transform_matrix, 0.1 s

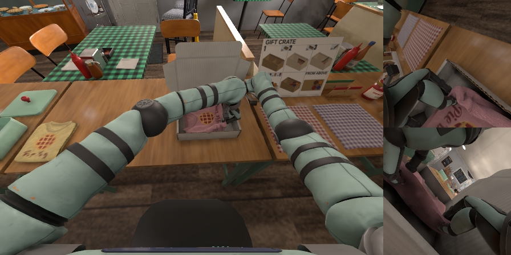R 633 -144 64, 12 38 -92, -5 92 38, 3, tips 12 28 105, 18 43 106, 5 44 106. L 510 -160 60, 11 38 -92, -6 92 38, 3, tips 12 -25 105, 18 -40 105, 3 -41 106. Base. Head 0 47. Camera 147 -2 541, 57 0 -82, 0 -100 0
right matrix: -0.992 -0.051 0.116 0.633 -0.002 0.923 0.385 -0.144 -0.127 0.382 -0.916 0.064; gripper: 0.003; thumb: 0.012 0.028 0.105; index: 0.018 0.043 0.106; middle: 0.005 0.044 0.106
left matrix: -0.992 -0.055 0.114 0.510 -0.007 0.924 0.383 -0.160 -0.126 0.379 -0.917 0.060; gripper: 0.003; thumb: 0.012 -0.025 0.105; index: 0.018 -0.040 0.105; middle: 0.003 -0.041 0.106
base: 0.000 0.000 0.000
head: 0.000 0.821

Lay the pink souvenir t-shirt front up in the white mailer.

right matrix: -0.992 -0.048 0.118 0.633 0.000 0.923 0.384 -0.143 -0.127 0.381 -0.916 0.063; gripper: 0.000; thumb: 0.017 0.061 0.088; index: 0.015 0.021 0.094; middle: 0.004 0.033 0.099
left matrix: -0.992 -0.046 0.114 0.510 0.001 0.926 0.377 -0.160 -0.123 0.374 -0.919 0.059; gripper: 0.000; thumb: 0.017 -0.061 0.089; index: 0.015 -0.020 0.093; middle: 0.004 -0.030 0.099
